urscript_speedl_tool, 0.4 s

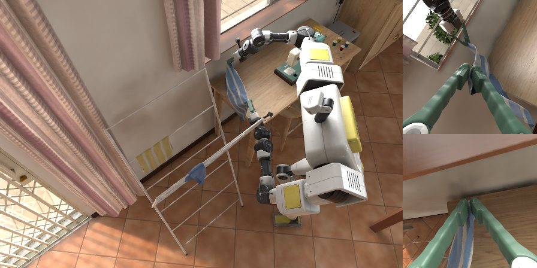R 147 1469 1486, -47 81 35, 76 17 62, 2. L 254 1458 1112, -20 4 98, 43 90 5, 2. Camera 2408, -3 85 52, 100 4 0

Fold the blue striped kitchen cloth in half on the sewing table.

speedl(in_tool([-0.078, 0.105, 0.040, -0.21, -0.10, 0.10]), a=5) # right
rq_move(255) # right
speedl(in_tool([0.050, 0.131, 0.009, -0.12, 0.03, -0.03]), a=5) # left
rq_move(254) # left
